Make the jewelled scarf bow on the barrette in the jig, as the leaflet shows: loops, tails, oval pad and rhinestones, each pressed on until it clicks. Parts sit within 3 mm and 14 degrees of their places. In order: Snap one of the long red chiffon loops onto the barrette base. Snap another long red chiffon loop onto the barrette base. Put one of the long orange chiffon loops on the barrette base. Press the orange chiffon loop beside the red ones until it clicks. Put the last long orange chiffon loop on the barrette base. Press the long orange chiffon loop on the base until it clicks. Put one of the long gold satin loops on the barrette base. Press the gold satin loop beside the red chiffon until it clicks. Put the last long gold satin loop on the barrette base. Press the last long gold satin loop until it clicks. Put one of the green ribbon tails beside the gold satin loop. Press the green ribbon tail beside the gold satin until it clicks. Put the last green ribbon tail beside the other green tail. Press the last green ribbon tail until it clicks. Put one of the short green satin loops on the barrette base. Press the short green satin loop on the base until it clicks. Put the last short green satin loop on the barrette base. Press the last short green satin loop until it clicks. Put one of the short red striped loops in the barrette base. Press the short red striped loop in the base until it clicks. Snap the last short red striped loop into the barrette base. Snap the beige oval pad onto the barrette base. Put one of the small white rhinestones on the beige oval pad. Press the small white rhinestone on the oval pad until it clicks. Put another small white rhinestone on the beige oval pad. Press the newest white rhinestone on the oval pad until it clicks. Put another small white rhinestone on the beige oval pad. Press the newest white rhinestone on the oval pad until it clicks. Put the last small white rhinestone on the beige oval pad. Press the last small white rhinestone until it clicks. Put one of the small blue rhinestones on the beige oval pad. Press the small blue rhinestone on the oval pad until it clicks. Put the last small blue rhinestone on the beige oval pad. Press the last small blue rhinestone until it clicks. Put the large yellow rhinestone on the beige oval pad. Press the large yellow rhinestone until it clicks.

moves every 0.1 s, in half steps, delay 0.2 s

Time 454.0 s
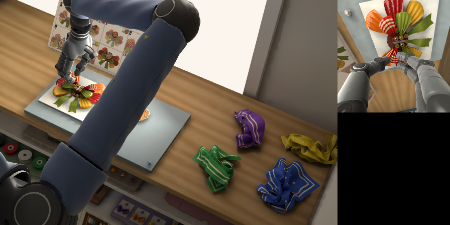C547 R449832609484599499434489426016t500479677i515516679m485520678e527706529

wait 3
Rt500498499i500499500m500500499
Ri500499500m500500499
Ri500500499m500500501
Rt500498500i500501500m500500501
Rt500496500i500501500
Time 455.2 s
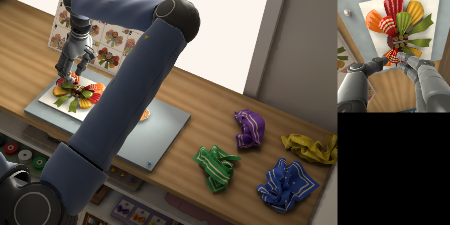C547 R449832609484599499434489426023t500473677i515517679m485520678e527706528

Rt500499500
hold
hold
R495496497
R495494497
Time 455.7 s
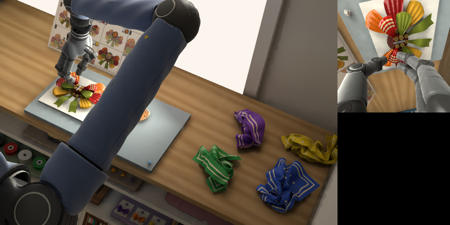C547 R449832609484599499434489426024t500472677i515516679m485520678e527706528

R495490497
R497486497
R498486498
R498486498
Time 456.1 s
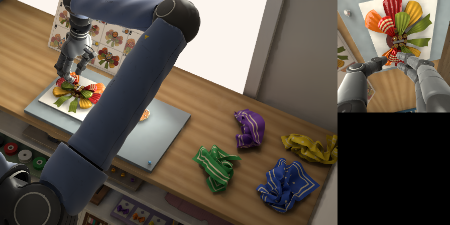C547 R448830608484599499434489426024t500472677i515516679m485520678e527705528

R496488499
R496490499
R498492498
R498494498
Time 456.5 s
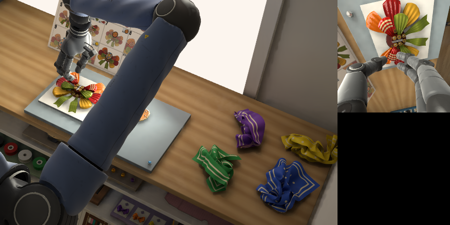C547 R448828608484599499434489426024t500472677i515516679m485520678e527704527

hold
hold
R500498500503500503500t500501500i500510500m500506500e509504496
R504498501504498507500t500492500i500518500m500514500
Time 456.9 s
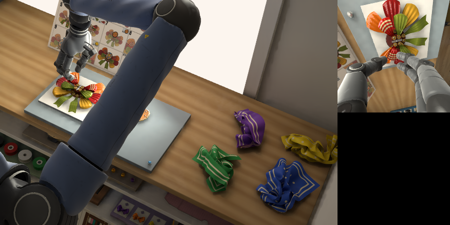C547 R448828608484599499434489426024t500472677i515516679m485520678e527703527

R513500501507496511500t500488500i500521500m500518500
R515502505509494514500
R517500504510494518500
R517498504510494518500
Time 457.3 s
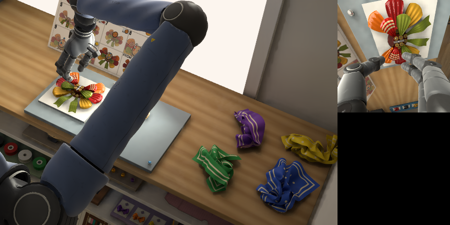C547 R451828609477597503437487424052t500462677i515536679m485536678e535706523

R515500505510494518500
R513502505510494516500
R515504503510494516500
R515504503508494517500
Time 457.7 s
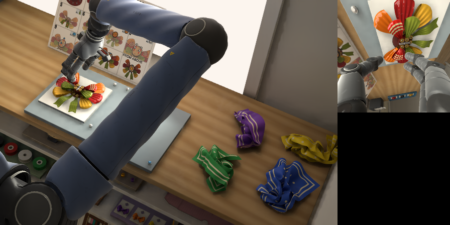C547 R454829610464593509442485420056t500460677i515539679m485539678e547713517

R513506503507496513500
R506510501504498507500
R500508500
R498504500
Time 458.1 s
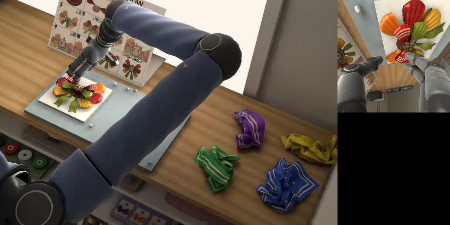C547 R457830611455589512446484417056t500460677i515539679m485539678e555720513

hold
hold
R498498498
hold
hold
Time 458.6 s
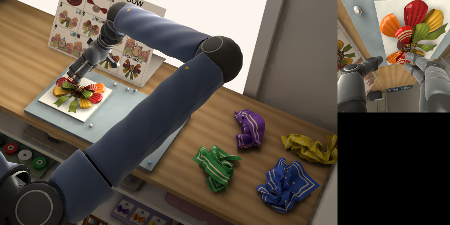C547 R457831611455589512446484417056t500460677i515539679m485539678e555720513

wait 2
R498500500
R498504500e500502502
R498506500
R498504498
R498502498
R498504498i500501500
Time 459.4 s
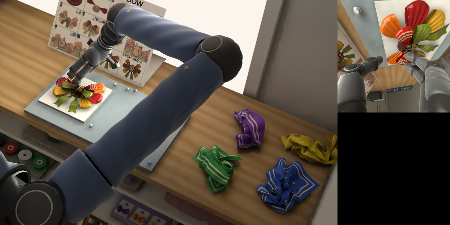C547 R457832611455589512446484417056t500460677i515539679m485539678e555720513

Ri500501500
R498504500i500501500
R498504498
R498506498
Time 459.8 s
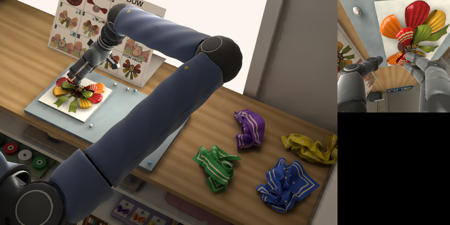C547 R457833611455589511446483417057t500460677i515539678m485539678e555721513

R498504498502500500500
Ri500499500
hold
hold
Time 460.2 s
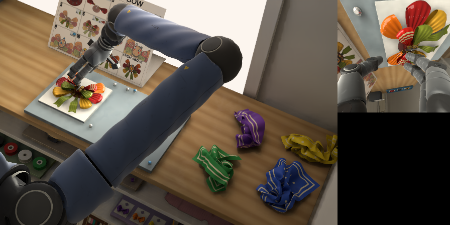C547 R457833612455588512446483418057t500460677i515540678m485539678e555721513

hold
hold
R497504497
Ri500498501
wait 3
R498506498
hold
hold
R498498498
R497490497
R495478495500500492500i500498500
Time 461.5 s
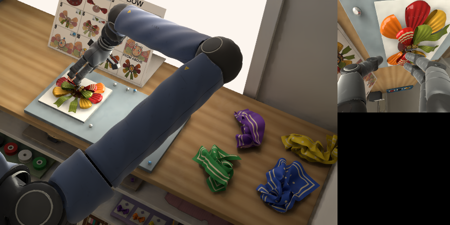C547 R457833611455588511446483418057t500460677i515539678m485539678e555721513

R492468493498500484500i500500499
R488468492497500478500i500501500
R490474490496500474500i500501500e441438519
R492476492496502474500
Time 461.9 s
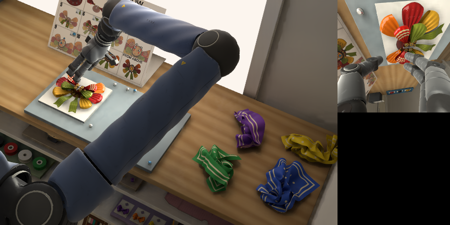C547 R457828610463592511445487418056t500460677i515538678m485539678e549713514

R492476492496502474500
R494478491495500479500
R494482493496500482500
R497488497497500486500
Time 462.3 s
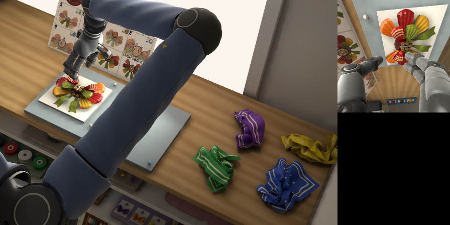C547 R456824608480598508442495418056t500460677i515539678m485539678e537701518

R495492497498500490500
hold
hold
hold
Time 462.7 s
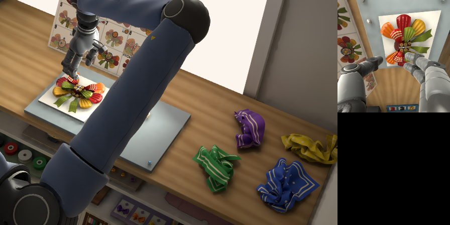C547 R456822608486599507442498419056t500460677i515539678m485539678e531698519

hold
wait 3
R510498492500502498500t500492500i500508500m500508500
R525498482500506498500t500484500i500516500m500516500
R541500472499510496500m500514500e526496478
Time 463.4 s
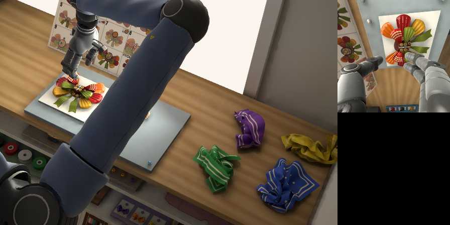C547 R457822607487599507442498419059t500459677i515540678m485540678e532697519

R554500465497510497500
R559500462497512495500
R565502461495512495500e533498466
R564500463495512495500
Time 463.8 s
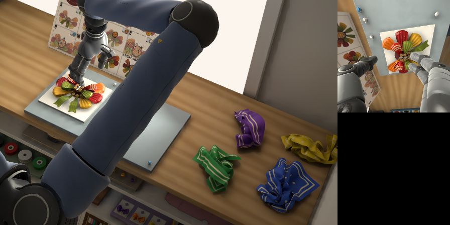C547 R468822601490599506435498424087t500445677i515554678m485554678e539696512

R564500463497512495500
R565500461497512495500e531498464
R563500461495512495500
R561500460495512495500
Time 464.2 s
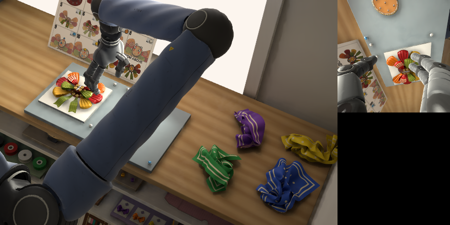C547 R483823592493600505429499430087t500444677i515554678m485554678e546695504

R563504459497512495500
R565502459497512495500e527500463
R563504461495512495500
R558514465497512495500
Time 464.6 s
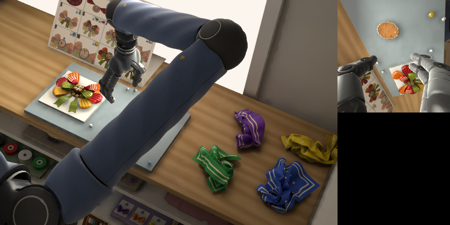C547 R497824584497600503423499437087t500444677i515554678m485554678e553695495

R550528466497510495500
R534538476e529538493
R517540486e534554505
R507532494
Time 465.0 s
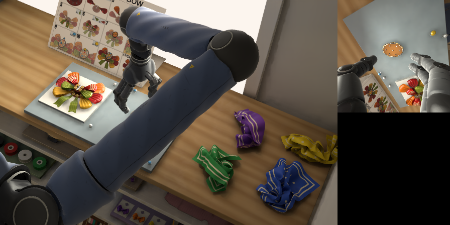C547 R508830577499600501419500442087t500444677i515554678m485554678e559699490

R502518498
R498506498
R498500498
hold
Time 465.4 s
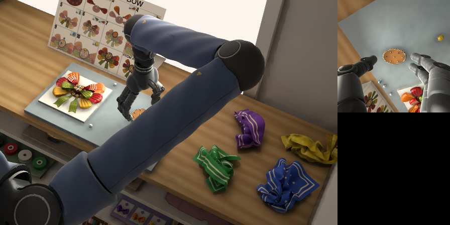C547 R510835576500600500419500442087t500444677i515554678m485554678e562705491

hold
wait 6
R498500498
R496504499
R496508499498500500500
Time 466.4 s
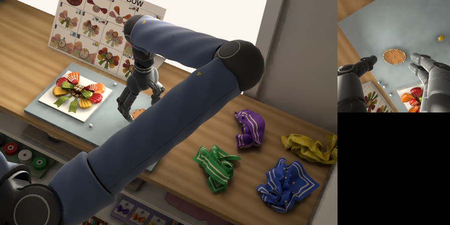C547 R510835576500600500419500442087t500444677i515554678m485554678e562705491

R496510501
R498512500
R498512498
R498510498500500502500
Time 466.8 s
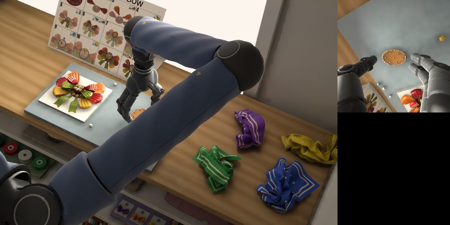C547 R510838576499600499419499442087t500444677i515554678m485554678e562706492

R498508500
R498506500
hold
hold
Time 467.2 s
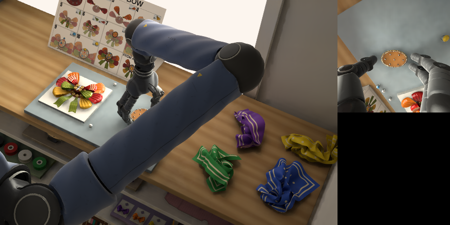C547 R510840576498600499419498442087t500444677i515554678m485554678e563708493

R498498498
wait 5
Rt500504500i500495500m500495500
hold
Rt500505500i500495500
Rt500505500i500495500m500495500
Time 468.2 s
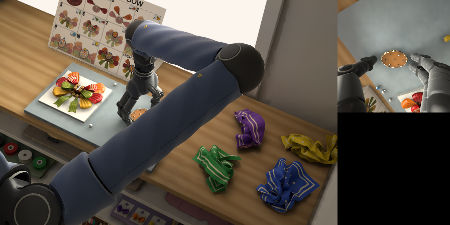C547 R510841576498600500419498442084t500445677i515552678m485552678e563708493

Rt500505500i500495500m500495500
Rt500505500i500495500m500495500
Rt500505500i500495500m500495500
Rt500505500i500495500m500495500
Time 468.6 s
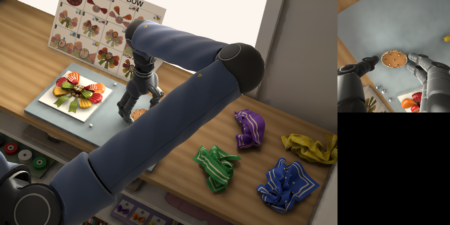C547 R510840576498600500419499442074t500450677i515547678m485547678e563708493

Rt500505500i500495500m500495500
Rt500505500i500495500m500495500
Rt500505500i500495500m500495500
Rt500501500i500499500m500495500
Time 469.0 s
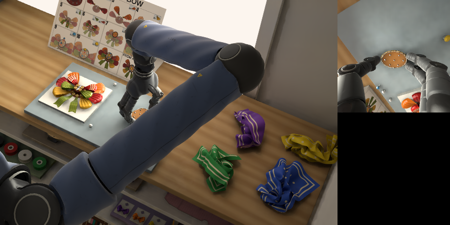C547 R510840576499600500419499442065t500454677i515541678m485542678e563708493

Rt500502499i500499499m500499499
Rt500505499i500496499m500497499
Rt500506499m500497499
R498496498
R496496499m500496500
R496494499
R498492500t500505499
R498490500i500496499m500496499
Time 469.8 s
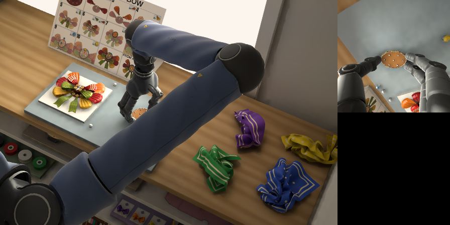C547 R510840576498600500419498442061t500456677i515539678m485540678e563708493

R498490498
R498490498
R496488501
R496488501
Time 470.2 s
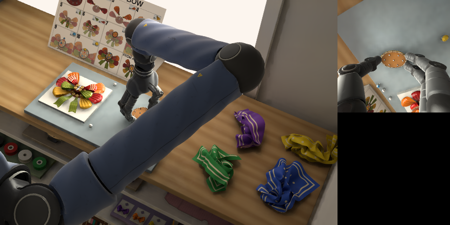C547 R510839576498600500419498442061t500456676i515539678m485539678e563707492

R496490499
hold
R498496498
hold
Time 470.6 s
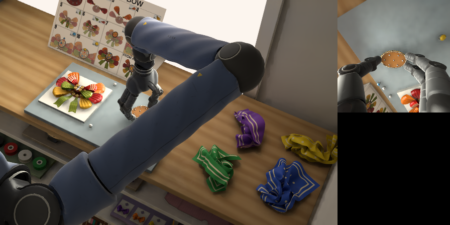C547 R509837577498600500419498442061t500456676i515539678m485539678e563707492

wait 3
R494488499
R490474500
R486460503
R483450506500498498500e482474500
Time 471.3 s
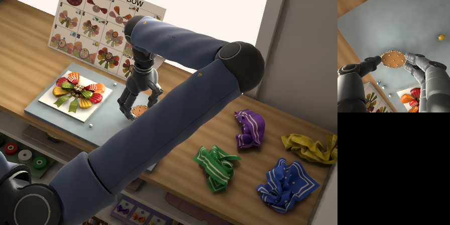C547 R509835577498600500419498442061t500456676i515539678m485539678e563706491

R472454510500494500500
R458466515500492500500
R451482519498490500500
R446494522498488500500e468492540
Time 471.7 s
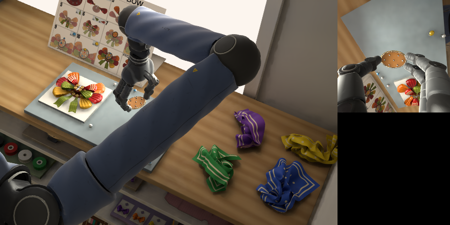C547 R503826579499600500421499439061t500456676i515539678m485539678e558700492

R444498523500486500500
R443494521502486500500
R445496520500488500500
R447498520500488500500
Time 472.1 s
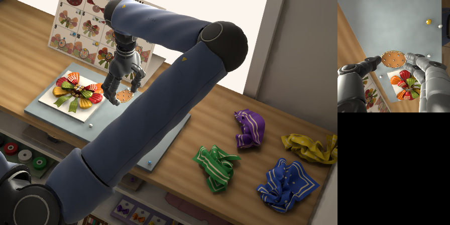C547 R492826584499600499427498432061t500456676i515539678m485539678e551698501

R447500520500486500500e469498534
R447498520500486500500
R447496520502486500500
R445496520502486502500
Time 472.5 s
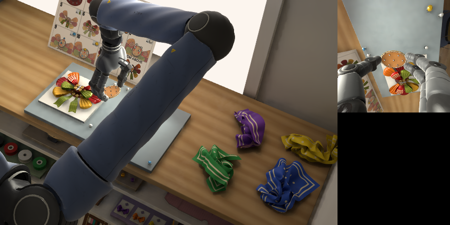C547 R481826588499600498434498425061t500456676i515539678m485539678e543697509

R445498520500486502500
R443498521500488500500e459500536
R444498523500488500500
R443498521500486500500
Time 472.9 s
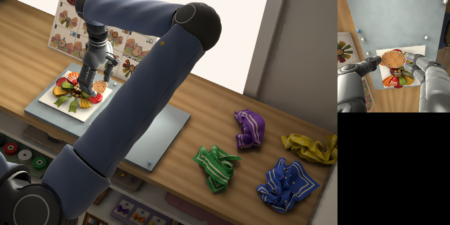C547 R470826593499600499442498419061t500456676i515539678m485539678e535697516

R445498520502486500500
R449500520502488500500
R462510513500492500500e473506526
R475518508500494502500
